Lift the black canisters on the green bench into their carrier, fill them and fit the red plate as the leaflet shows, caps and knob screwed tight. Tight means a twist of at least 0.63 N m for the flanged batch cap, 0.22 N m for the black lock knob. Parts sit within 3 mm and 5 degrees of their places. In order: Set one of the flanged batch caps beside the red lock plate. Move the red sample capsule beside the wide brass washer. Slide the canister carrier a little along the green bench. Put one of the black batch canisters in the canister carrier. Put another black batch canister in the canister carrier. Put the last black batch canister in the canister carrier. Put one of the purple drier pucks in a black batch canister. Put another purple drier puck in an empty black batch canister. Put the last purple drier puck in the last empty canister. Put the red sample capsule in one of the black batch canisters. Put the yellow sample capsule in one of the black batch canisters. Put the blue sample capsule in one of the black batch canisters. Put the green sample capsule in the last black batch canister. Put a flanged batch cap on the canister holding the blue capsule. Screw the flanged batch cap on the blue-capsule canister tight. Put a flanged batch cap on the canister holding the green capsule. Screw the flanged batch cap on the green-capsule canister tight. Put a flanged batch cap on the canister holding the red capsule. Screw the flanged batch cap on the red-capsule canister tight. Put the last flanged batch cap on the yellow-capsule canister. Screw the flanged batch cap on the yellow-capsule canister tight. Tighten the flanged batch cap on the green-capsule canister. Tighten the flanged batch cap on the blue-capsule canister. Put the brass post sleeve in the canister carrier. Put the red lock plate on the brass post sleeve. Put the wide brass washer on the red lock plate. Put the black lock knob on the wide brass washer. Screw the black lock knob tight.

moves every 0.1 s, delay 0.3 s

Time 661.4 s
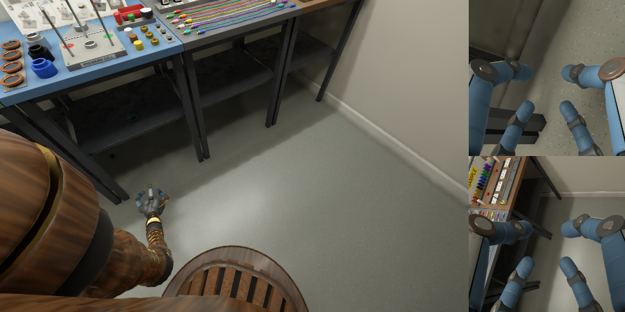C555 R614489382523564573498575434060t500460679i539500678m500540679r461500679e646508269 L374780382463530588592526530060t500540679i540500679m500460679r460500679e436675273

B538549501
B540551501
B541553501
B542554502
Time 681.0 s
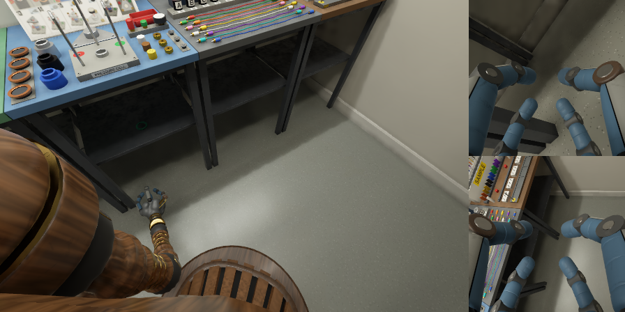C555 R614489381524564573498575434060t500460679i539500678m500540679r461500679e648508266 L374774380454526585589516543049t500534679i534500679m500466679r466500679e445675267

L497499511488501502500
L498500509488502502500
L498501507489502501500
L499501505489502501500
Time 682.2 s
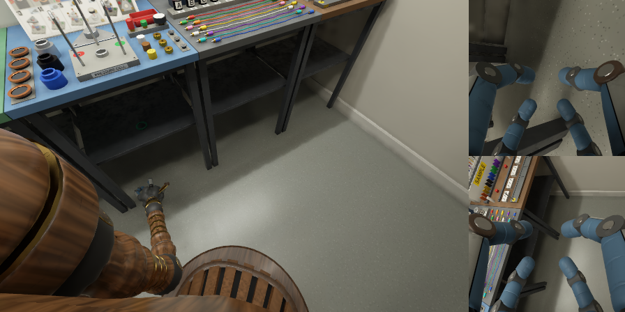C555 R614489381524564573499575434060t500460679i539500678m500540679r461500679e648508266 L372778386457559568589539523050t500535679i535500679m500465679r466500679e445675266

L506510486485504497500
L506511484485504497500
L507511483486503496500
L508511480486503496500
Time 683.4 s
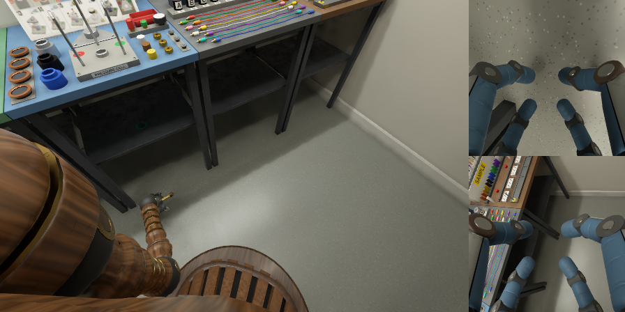C555 R614489381524564573499575434060t500460679i539500678m500540679r461500679e648508266 L384793359481595524596523484050t500535679i535500679m500465679r466500679e444676264

L517503468487505490500
L515502473489504490500
L509501485493502494500
hold
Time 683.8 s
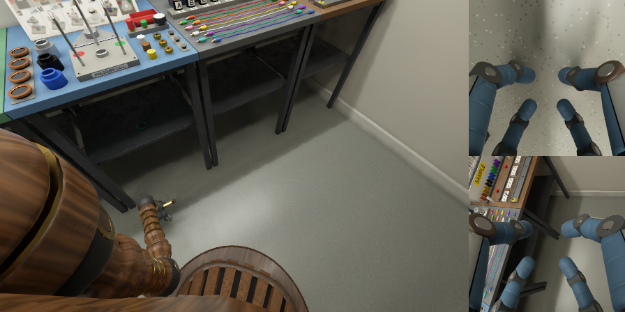C555 R614489381524564573498575434060t500460679i539500678m500540679r461500679e648508266 L392795345495600506596507473050t500535679i535500679m500465679r466500679e444676263

hold
hold
hold
hold
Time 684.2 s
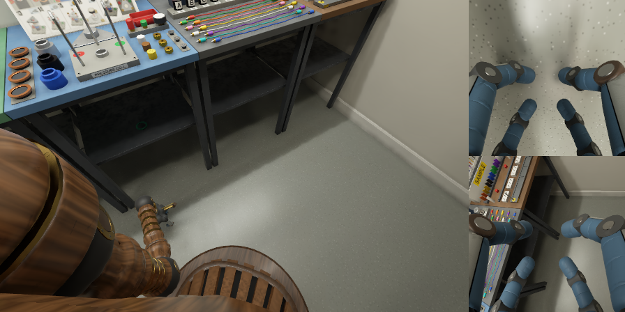C555 R614489381524564573498575434060t500460679i539500678m500540679r461500679e648508266 L395796341500600500596500471050t500535679i535500679m500465679r466500679e444676264

B498503500
B492510500
B484520500
B476529499
B470536499
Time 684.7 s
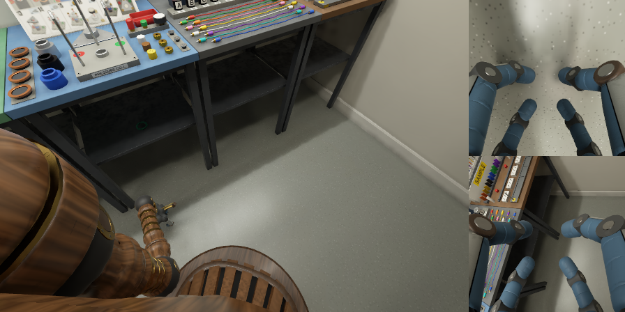C555 R614490381523564573498575434060t500460679i539500678m500540679r461500679e646508265 L394795341500600500596500471050t500535679i535500679m500465679r466500679e442675263

B466542500
B463546500
B461548499
B460549499
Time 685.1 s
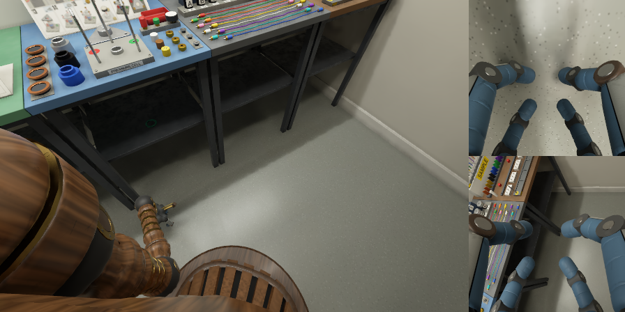C555 R614489381523564573499575434060t500460679i539500678m500540679r461500679e645508265 L394795341500600500596500471050t500535679i535500679m500465679r466500679e440675263

B461548499
B464544499
B468539499
B473533500
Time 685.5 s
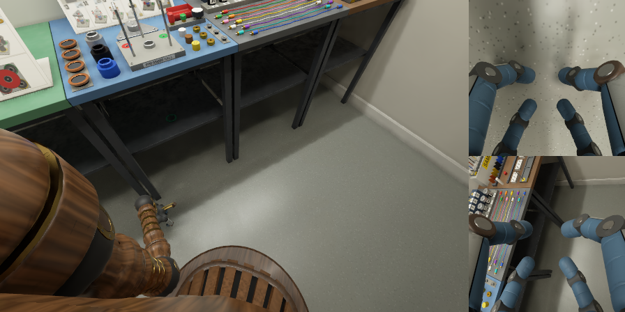C555 R614489381524564573499575434060t500460679i539500678m500540679r461500679e645508265 L395796341500600500596500471050t500535679i535500679m500465679r466500679e441676263

B480526500
B487517500
B494508500
B499507500
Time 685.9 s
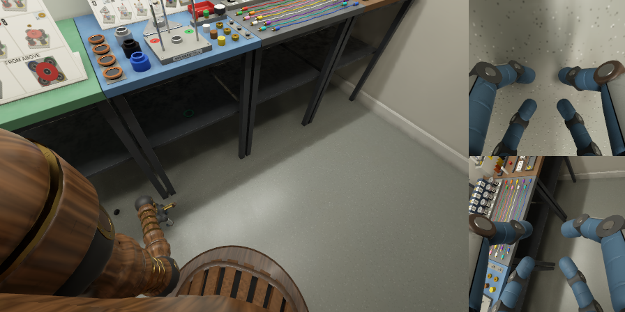C555 R614489382524564573499575434060t500460679i539500678m500540679r461500679e647508266 L395796341500600500596500471050t500535679i535500679m500465679r466500679e443676264

B501517500
B500531500
B500544500
B500553501
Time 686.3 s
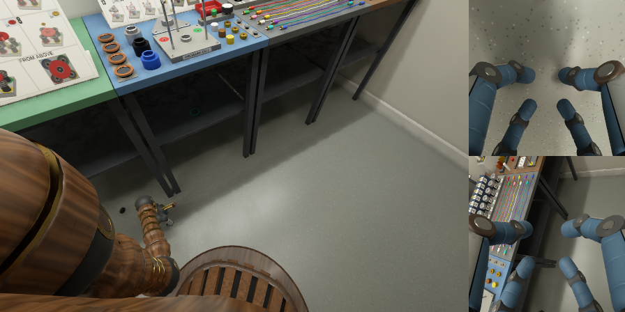C555 R614490382524564573498575434060t500460679i539500678m500540679r461500679e646508267 L394795341500600500596500471050t500535679i535500679m500465679r466500679e441676265

B501558501
B501557500
B501553500
B500545501
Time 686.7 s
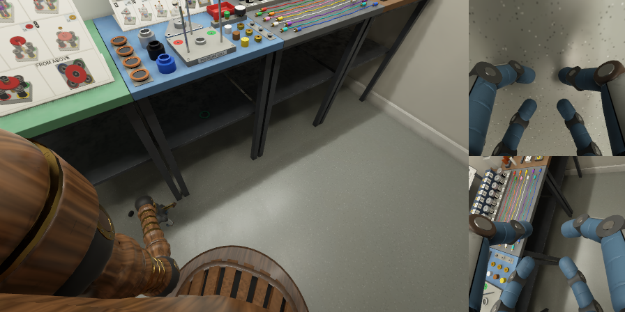C555 R613489381523564573499575434060t500460679i539500678m500540679r461500679e645508267 L395796341500600500596500471050t500535679i535500679m500465679r466500679e441676265

B500534501
B500521500
hold
hold
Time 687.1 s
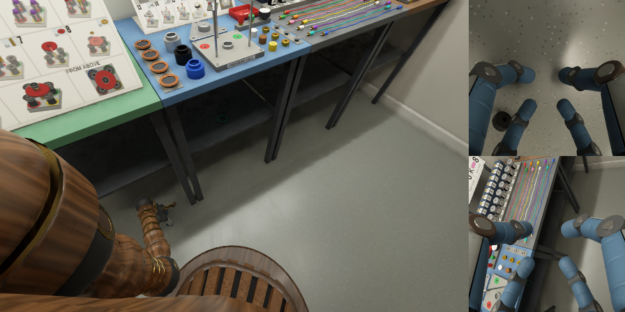C555 R614489381524564573499575434060t500460679i539500678m500540679r461500679e647508266 L396796341500600500596499471050t500535679i535500679m500465679r466500679e443675264

hold
hold
hold
hold
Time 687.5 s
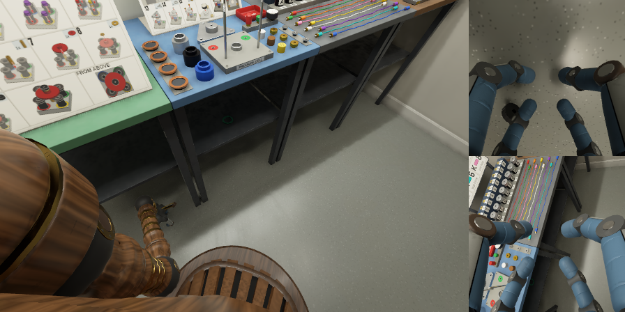C555 R614489381524564573498575434060t500460679i539500678m500540679r461500679e648508266 L395795341500600500596500471050t500535679i535500679m500465679r466500679e444676264

hold
hold
L494502502
L489505504
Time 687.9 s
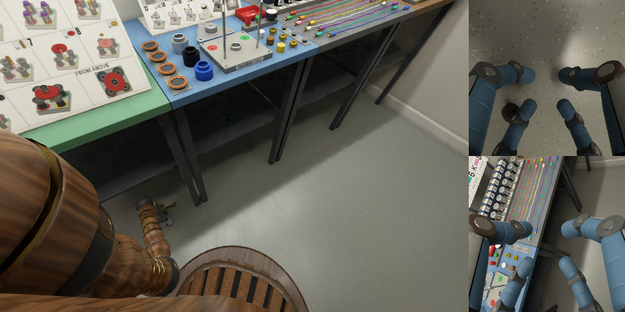C555 R614489381524564573499575434060t500460679i539500678m500540679r461500679e648508266 L395796341500600500596500471050t500535679i535500679m500465679r466500679e444676264

L487505504
L488505503
L490502503
L493500502
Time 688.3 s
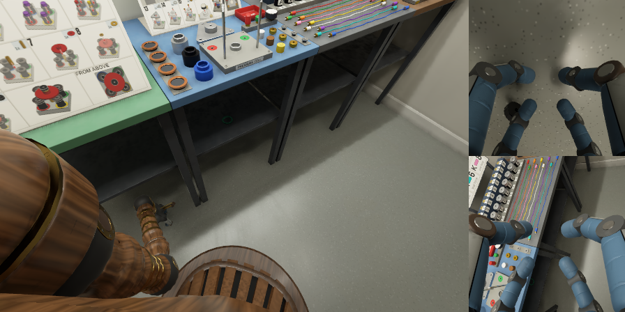C555 R614489381524564573499575434060t500460679i539500678m500540679r461500679e648508266 L392797342500600500596500471050t500535679i535500679m500465679r466500679e441675268

L493499502
L493500502
L493500502
L493499502
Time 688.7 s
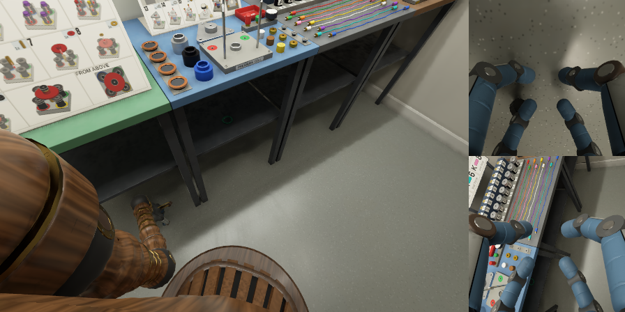C555 R614489381524564573498575434060t500460679i539500678m500540679r461500679e648508266 L388798343500600500596500471050t500535679i535500679m500465679r466500679e439675271

L494499502
L494500501
L496500501
hold
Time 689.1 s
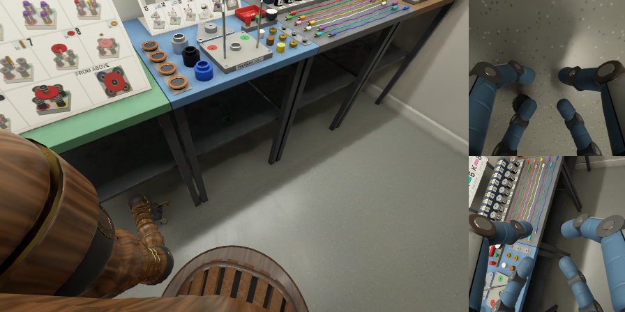C555 R614489381524564573499575434060t500460679i539500678m500540679r461500679e648508266 L385798344500600500596500471050t500535679i535500679m500465679r466500679e437675273

hold
hold
hold
hold
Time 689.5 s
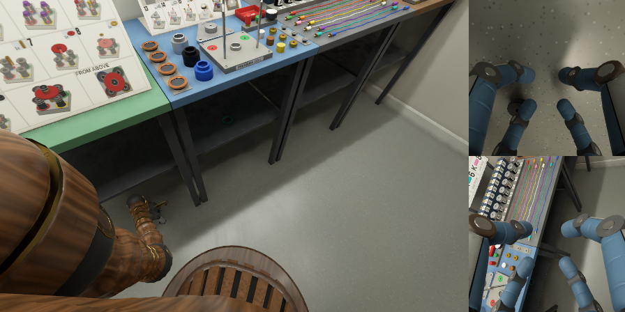C555 R614489381524564573499575434060t500460679i539500678m500540679r461500679e648508266 L383798345500600500596500471050t500535679i535500679m500465679r466500679e437675273

hold
hold
L491500503i499500500
L482500505
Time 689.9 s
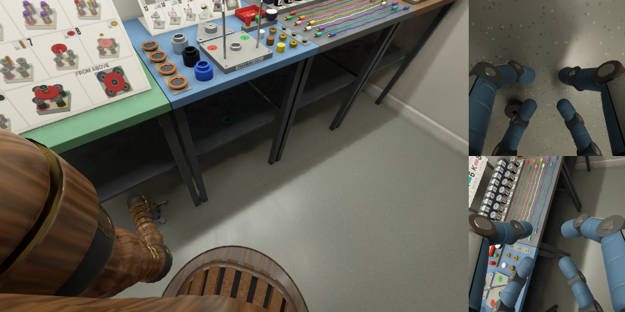C555 R614489381524564573499575434060t500460679i539500678m500540679r461500679e648508266 L383798345500600500596500471050t500535679i535500679m500465679r466500679e437675273

L479500507
L479500507
L478500507
L478500507
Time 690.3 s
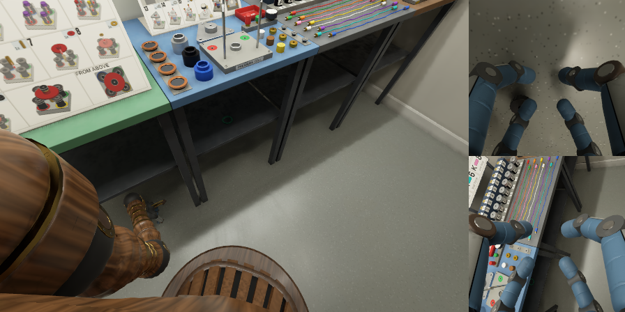C555 R614489381524564573499575434060t500460679i539500678m500540679r461500679e648508266 L377799347500600500596500471050t500535679i534500679m500465679r466500679e433674278

L479499507
L481499506
L489499504
L497499501
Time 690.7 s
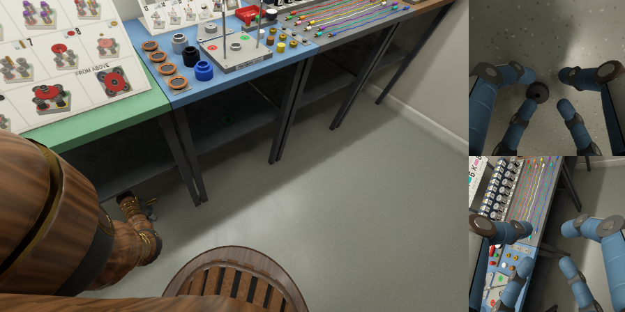C555 R614489381524564573499575434060t500460679i539500678m500540679r461500679e648508266 L368799350500600500596499471050t500535679i534500679m500465679r466500679e426671286

hold
hold
L500505500t500498500i499500500m500502500r502500500
L500511499t500496498i495500498m500505498r504500498
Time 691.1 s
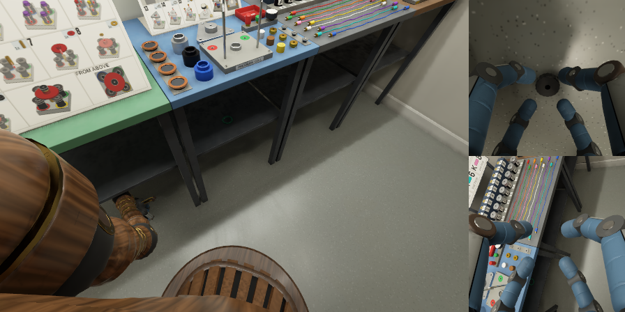C555 R614489381524564573499575434060t500460679i539500678m500540679r461500679e648508266 L365799351500600500596500471050t500535679i534500679m500465679r466500679e423670288

L500513499t500498500i499500500m500502500r501500500
L500511499
L500505500t500501501r499500501
hold
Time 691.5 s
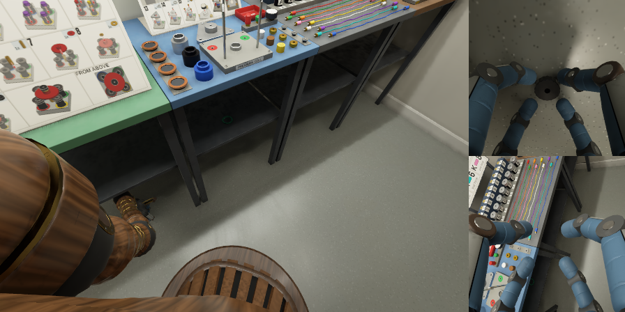C555 R614489381524564573499575434060t500460679i539500678m500540679r461500679e648508266 L365803350500600500596500471044t500532678i531500678m500468678r468500678e421669291

hold
Lt500495500i495500500m500505500r505500500
Lt500489500i489500500m500511500r511500500
Lt500488500i488500500m500512500r512500500
Lt500497498i495500498m500505498r505500498
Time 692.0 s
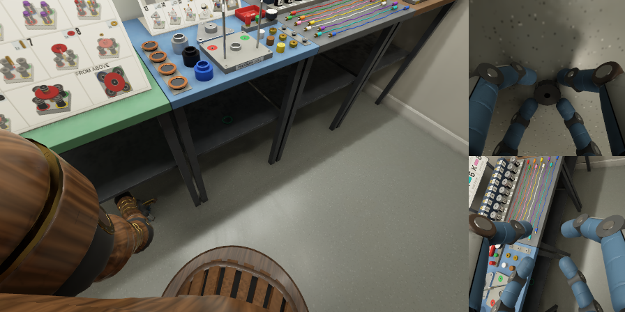C555 R614489381524564573499575434060t500460679i539500678m500540679r461500679e648508266 L365804351500600500596500471045t500532679i532500679m500468679r467500679e420669292

Lt500494496i491500494m500511494r510500494
Lt500489493i484500490m500517490r516500490
L501501499t500489494m500518491r517500491
Lm500517491
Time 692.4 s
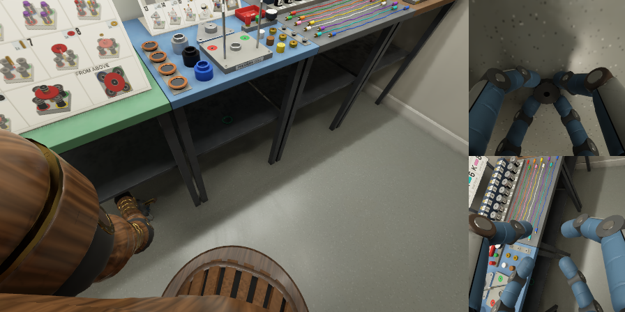C555 R614489381524564573499575434060t500460679i539500678m500540679r461500679e648508266 L364804351500600500596500471034t500526679i526500680m500473680r473500680e420669292

hold
hold
L501496498
L502491497
L503490495
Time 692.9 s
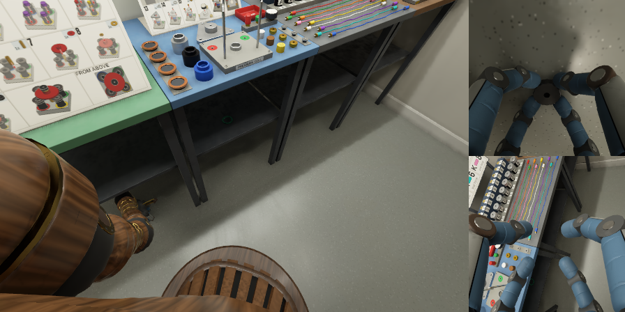C555 R614489381524564573499575434060t500460679i539500678m500540679r461500679e648508266 L365805351500600500596500471032t500525678i525500678m500474678r474500678e420669292

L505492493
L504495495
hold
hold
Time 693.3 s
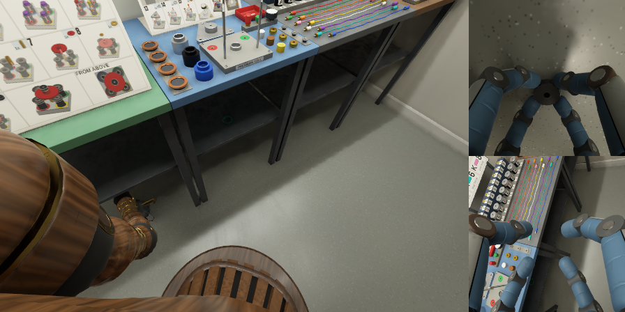C555 R614489381524564573499575434060t500460679i539500678m500540679r461500679e648508266 L366801348500600500596500471032t500525678i525500678m500474678r474500678e425671287

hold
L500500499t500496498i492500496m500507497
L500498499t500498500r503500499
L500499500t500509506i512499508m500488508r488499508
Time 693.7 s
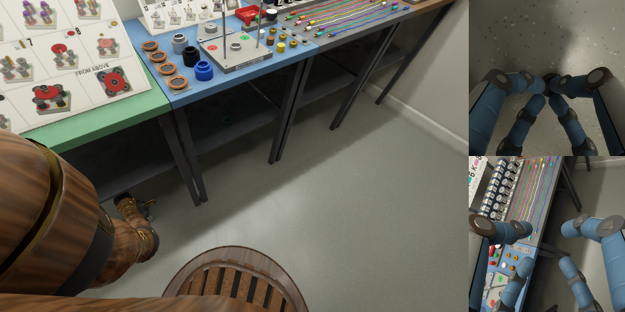C555 R614489381524564573499575434060t500460679i539500678m500540679r461500679e648508266 L366801348500600500596500471008t500516673i512500672m500488671r488500671e425671286

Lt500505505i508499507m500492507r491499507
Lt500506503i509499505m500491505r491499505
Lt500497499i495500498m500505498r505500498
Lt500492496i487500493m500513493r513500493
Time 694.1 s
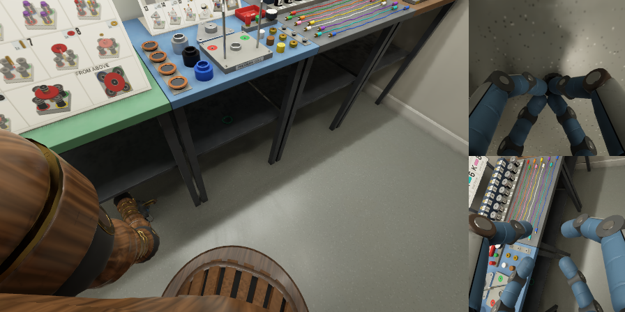C555 R614489381524564573499575434060t500460679i539500678m500540679r461500679e648508266 L366801348500600500596500471020t500520677i519500677m500481677r481500677e425671286

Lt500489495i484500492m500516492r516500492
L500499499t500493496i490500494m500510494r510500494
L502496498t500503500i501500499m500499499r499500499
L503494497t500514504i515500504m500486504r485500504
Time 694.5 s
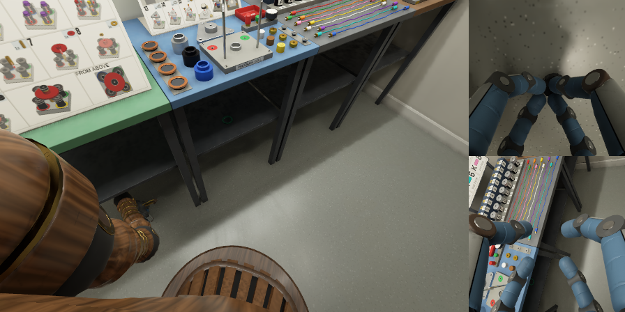C555 R614489381524564573499575434060t500460679i539500678m500540679r461500679e648508266 L366801348500600500596500471005t500514674i511500673m500489673r489500673e425671286

L502496498t500518504i522499506m500478506r478499506
Lt500516503i520499505m500480505r480499505
L500500499
Li505500501r495500501
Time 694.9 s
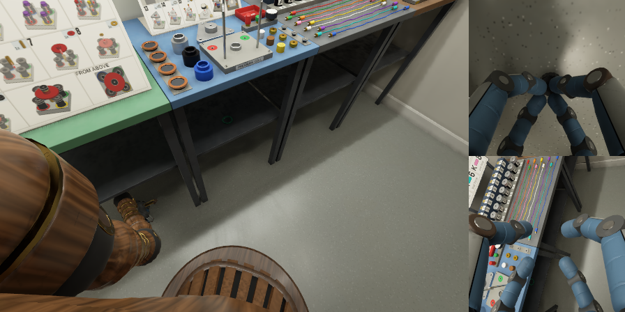C555 R614489381524564573499575434060t500460679i539500678m500540679r461500679e648508266 L367799347500600500596500471028t500526677i523500676m500478677r477500676e427672284

hold
hold
L502503498i498500499m500501499r501500499
L503506497t500499501i499500500m500501500r501500500
L503508498t500498499i495500498m500504498r504500498
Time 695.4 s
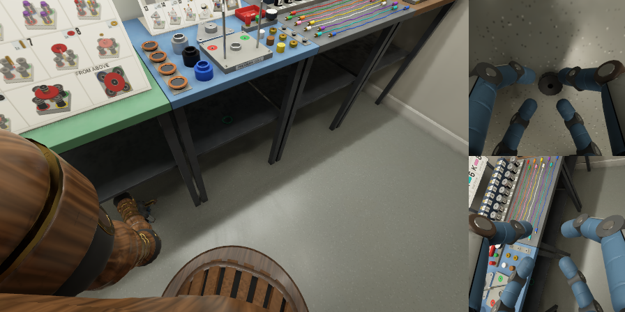C555 R614489381524564573499575434060t500460679i539500678m500540679r461500679e648508266 L367799347500600500596500471049t500534678i534500679m500466679r466500679e427672284

L502508499t500499500i499500500m500501500r501500500
L501508499t500497499i496500499m500503499r503500499
L500507500t500500501i502500501m500499501r499500501
L500504501t500499500i498500500m500502500r502500500
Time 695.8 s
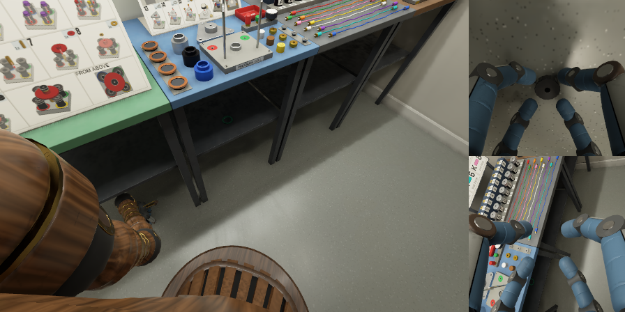C555 R614489381524564573499575434060t500460679i539500678m500540679r461500679e648508266 L368802346500600500596500471045t500533678i531500678m500468678r468500678e426672285

L500501500t500501501i502500501m500498501r498500501
Lt500496501i496500501m500503501r503500501
Lt500490501i491500501m500509501r509500501
Lt500489500i489500500m500511500r511500500
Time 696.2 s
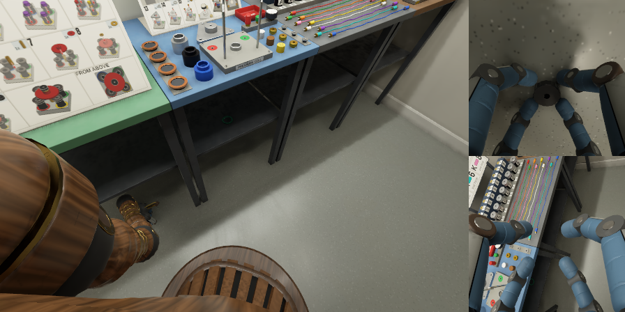C555 R614489381524564573499575434060t500460679i539500678m500540679r461500679e648508266 L368805346500600500596500471043t500531678i530500678m500469678r469500678e425671286

Lt500493497i492500497m500507497r507500497
Lt500488492i483500490m500516490r517500490
Lt500481488i474499483m500525484r526500483
Lt500481489i472499483m500526484r527500484
